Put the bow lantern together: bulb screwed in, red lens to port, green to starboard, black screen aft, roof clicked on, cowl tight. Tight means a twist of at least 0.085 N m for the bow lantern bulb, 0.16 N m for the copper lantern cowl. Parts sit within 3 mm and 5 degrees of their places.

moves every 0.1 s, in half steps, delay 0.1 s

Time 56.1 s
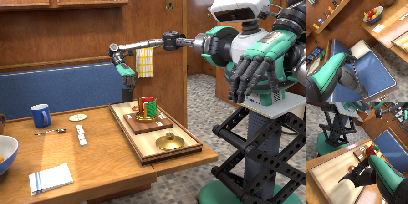C518 R465583564499600500569500427000t514539624i523551626m506554625r491540562l479540556e522530608 L555541387500600500593500536096t515512623i521394624m504394625r487393622l472396602e630558389

R500492500r500500497l500500498
hold
Rt504517493m500492496r500501497l500501498
R500498498
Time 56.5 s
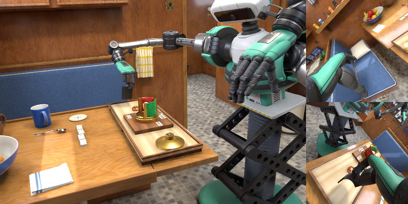C518 R465582564499600500568500427000t514539624i524551626m506554625r491540559l479540554e522530608 L555541387500600500593500536096t515512623i521394624m504394625r487393622l472396602e630558389

R501492492500506500500
R502482484500516500500t503517494r499501499l500501498
R505468473498530500500
R508456461498542500500
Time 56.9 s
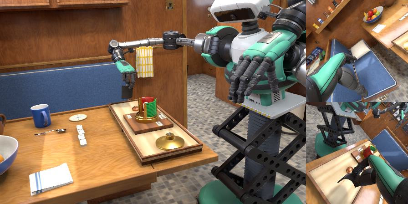C518 R465580562499600500565500424000t514539624i524551626m506554625r490541557l479541552e522529609 L555541387500600500593500536096t515512623i521394624m504394625r487393622l472396602e630558389

R510444447496558500500r500501499
R513438436496570500500e536488536
R514440428494576501500
R516450424494580501500
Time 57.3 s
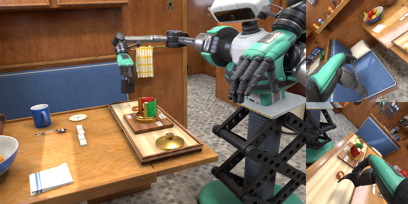C518 R467570552499600499532499405000t514539624i524551626m506554625r490542556l478542551e528528614 L555541387500600500593500536096t515512623i521394624m504394625r487393622l472396602e630558389

R518468424494582501500
R518482424494582501500
R518494424492582499500
R520498421492582499500
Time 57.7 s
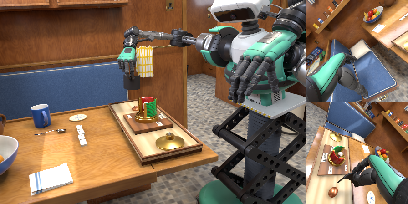C518 R470563537498600497476496403000t514539624i524551626m506554625r490542556l478542551e534528619 L555541387500600500593500536096t515512623i521394624m504394625r487393622l472396602e630558389

R520500421492582499500e486478483
R520500423494582499500e471462469
R518502426494580497500
R514506428494576497500
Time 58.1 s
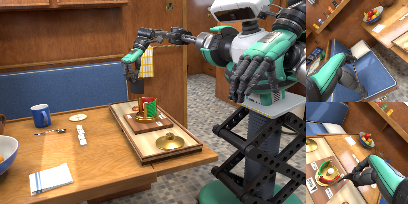C518 R475563519497600493422493438000t514539624i524551626m506554625r490542556l478542551e529522614 L555541387500600500593500536096t515512623i521394624m504394625r487393622l472396602e630558389

R512506438494566499500
R509506451494552499500
R509506467496538498500
R506504479498526498500
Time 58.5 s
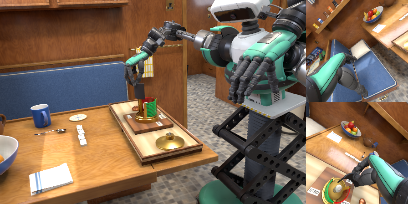C518 R477564508495599491404493473000t514539624i524551626m506554625r490542556l478542551e521516604 L555541387500600500593500536096t515512623i521394624m504394625r487393622l472396602e630558389

R503502490
R500500496500504500500
R500500500t504517494r500501499
hold
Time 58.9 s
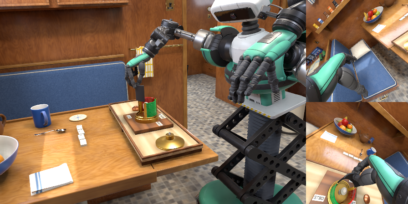C518 R477565505495599490401493484000t514539624i524551626m506554625r490542556l478542551e518515599 L555541387500600500593500536096t515512623i521394624m504394625r487393622l472396602e630558389

hold
R498502500
R498504502500498500500
R498508502
R498510502e502496500
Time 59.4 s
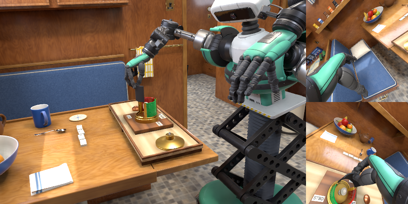C518 R477565505495599490402493484000t515539624i524551626m506554625r490543556l478542551e518515599 L555541387500600500593500536096t515512623i521394624m504394625r487393622l472396602e630558389

R498510500
R498510498
R500510498
R500510500
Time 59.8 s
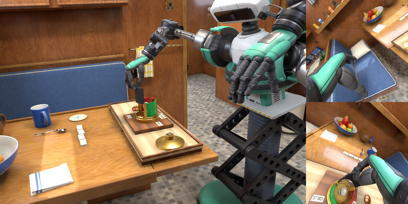C518 R477567505495599490402493483000t515539624i524551626m506554625r490543556l478542551e518515599 L555541387500600500593500536096t515512623i521394624m504394625r487393622l472396602e630558389

hold
hold
hold
R500506500
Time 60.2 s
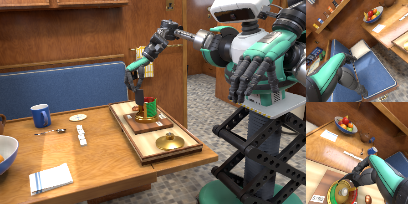C518 R477569505495599490402493483000t515539624i524551626m506554625r490543556l478542551e518515599 L555541387500600500593500536096t515512623i521394624m504394625r487393622l472396602e630558389

R500516500
R500528502
R500538502
R500544500
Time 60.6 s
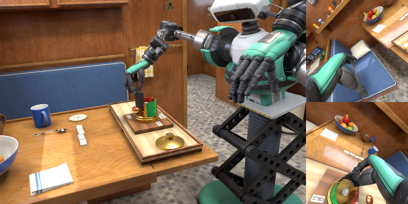C518 R477574505495599491402493483000t515539624i524551626m506554625r490543556l478542551e517517599 L555541387500600500593500536096t515512623i521394624m504394625r487393622l472396602e630558389

R502544498
R502538500
R502530500
R500522500t505518493i497491496
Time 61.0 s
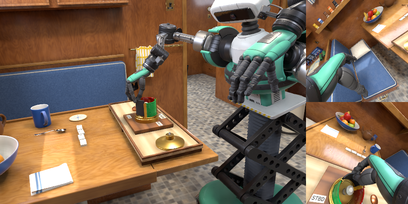C518 R477582505495599491402493483000t515539624i524551626m506554625r490543556l478542551e516520598 L555541387500600500593500536096t515512623i521394624m504394625r487393622l472396602e630558389

R500514500t504513496i498493498m499494497
R500506500t501505499i499498499m500498499e500496500
R500502500t500499500i500501500m500501500
Rt500499500m500501500
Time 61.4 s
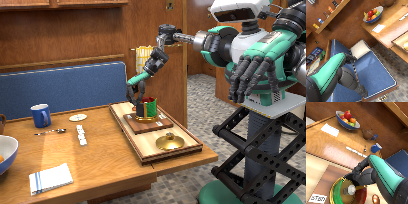C518 R477584505495599490402493483000t514538625i524552626m506555625r490543556l478542551e516521598 L555541387500600500593500536096t515512623i521394624m504394625r487393622l472396602e630558389

R500502500t500498500i500502500m500502500
Rt500498500i500502500m500502500
Rt501495500i500507500m500506500r500499501l500499501
Rt501494500i500509500m500506500r500499502
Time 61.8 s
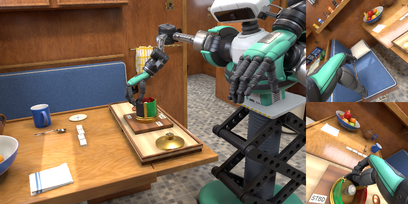C518 R477584505495599490402493483004t514536625i524554626m506557625r490543556l478542551e516520597 L555541387500600500593500536096t515512623i521394624m504394625r487393622l472396602e630558389

Rm500504500r500499505l500499504
Rt500498499r500499504l500499504
Rr500499507l501499506
R500494500
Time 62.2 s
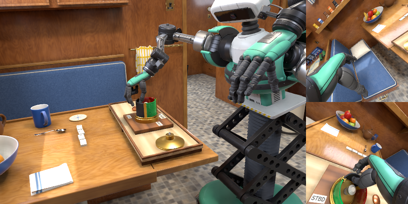C518 R477584505495599490402493483016t515531624i524562626m506562625r490541560l478540555e516520597 L555541387500600500593500536096t515512623i521394624m504394625r487393622l472396602e630558389

R500486500r500499505l501499504
R502474498r500500502l500500502
R505466493
R516462480502500498500
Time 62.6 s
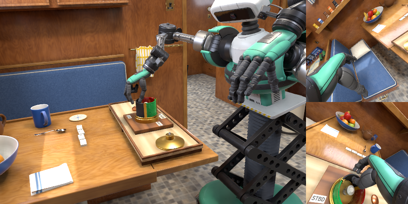C518 R477581505495599490402493484016t515531624i524562626m506562625r490540566l479539559e516520597 L555541387500600500593500536096t515512623i521394624m504394625r487393622l472396602e630558389

R526464465502498498500t500497500i500503499m500504500
R538468446504498498500t500491500i500509499m500509500e484466447
R547476431504498498500t500486501i500514500m500514500e480462428
R559492413506498497500t500488500i500512500m500512500
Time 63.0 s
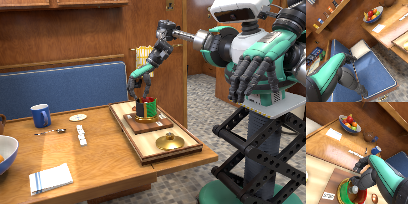C518 R484574494497600493402495482032t515524624i524570625m506570625r490541566l479539559e513513588 L555541387500600500593500536096t515512623i521394624m504394625r487393622l472396602e630558389

R566506402506496497500t500492500
R568530402506496497500
R564540407506496497500e486500385
R561552413506498497500e493504382
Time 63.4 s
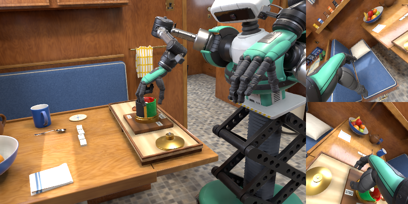C518 R496577477498600496402497480046t515516624i524577625m506578625r490541566l479539559e509511571 L555541387500600500593500536096t515512623i521394624m504394625r487393622l472396602e630558389

R558554417504498498500
R549550428502498498500
R536540444502498500500
R524528461502498500500
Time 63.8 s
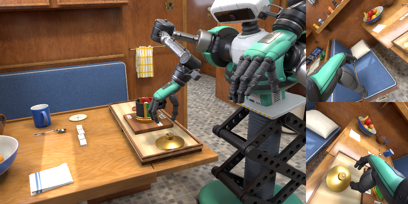C518 R507588461500600500402500479047t515516624i524577625m506578625r490541566l479539559e509514548 L555541387500600500593500536096t515512623i521394624m504394625r487393622l472396602e630558389

R515518474
R509508487
hold
hold
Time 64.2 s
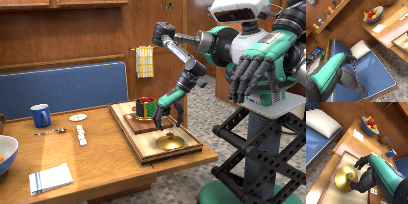C518 R510591457500600501402500478047t515516624i524577625m506578625r490541566l479539559e510517541 L555541387500600500593500536096t515512623i521394624m504394625r487393622l472396602e630558389

hold
R500506500
R500512500
R500520500
R498524500t500503500i500498500m500497500e500506496
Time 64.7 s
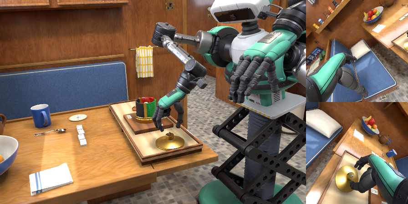C518 R510592457500600500402500478047t515516624i524577625m506578625r490541566l479539559e510518540 L555541387500600500593500536096t515512623i521394624m504394625r487393622l472396602e630558389

R498528500t500506500i500496500m500495500e501508492
R500528502i500496500
R502524502t500504500i500496500m500495500
R500516502t500503500i500496500m500495500
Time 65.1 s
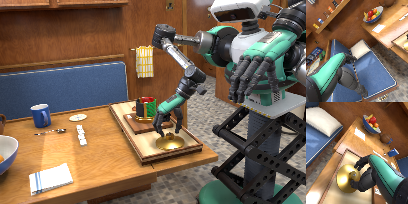C518 R509598457500600500402500478038t515520624i524574625m506573625r490541566l479539559e510520539 L555541387500600500593500536096t515512623i521394624m504394625r487393622l472396602e630558389

R500506500t500503500i500496500m500495500
R500502500t500503500i500496500m500495500
Rt500503500i500496500m500495500
Rt500504500i500496500m500495500
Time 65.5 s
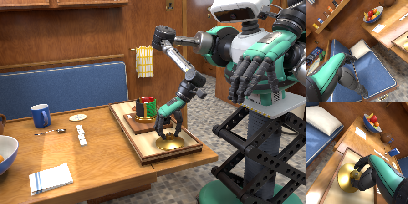C518 R510600457500600500402500478030t515524624i524569625m506568625r490541566l479539559e509521539 L555541387500600500593500536096t515512623i521394624m504394625r487393622l472396602e630558389

Rt500504500i500496500m500499500
Rt500499500i500496500
R500498500t500501500i500501500m500499499
R500490500t501509498i499497499m500494498r500500499l500500499
R498480500t502518495i499494498m499491497r500500497l500500497
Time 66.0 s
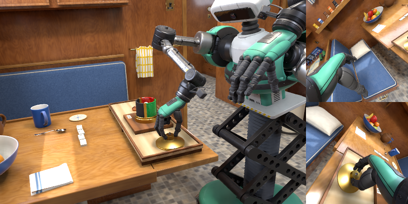C518 R509600457500600500402500478026t515525624i524565625m506566625r490541566l479539559e509521539 L555541387500600500593500536096t515512623i521394624m504394625r487393622l472396602e630558389

R498464500t502521494i499491497m499490496l501500497
R500452500i499491497r500500497
R502452500t501520494i498490497m500489496r500500497l501501498e505472508
R502462500t501521493i498489497l501501498
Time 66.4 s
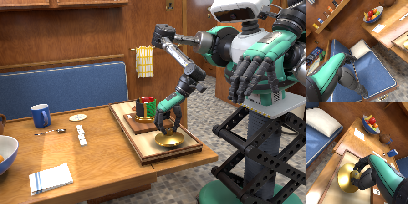C518 R509594457500600500402500478022t516528624i524565625m506564625r490540563l479539557e509519540 L555541387500600500593500536096t515512623i521394624m504394625r487393622l472396602e630558389

R502478500m500489496r500500497l500500498
Rl500500498
Rr499500497l500500498
hold
